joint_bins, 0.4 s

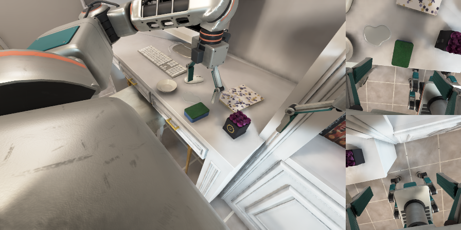R joints 122 11 -88 97 -109 115 -131, 495 3 206, 0 0 -100, 0 -100 0, 144. L joints 107 63 -80 116 141 -126 92, 513 355 142, 0 0 -100, -10 -99 0, 137. Torso joints 179. Camera 166 64 489, 40 54 -74, 80 -59 0

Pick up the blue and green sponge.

128 128 128 128 128 128 128 255 109 130 129 132 104 144 118 205 128
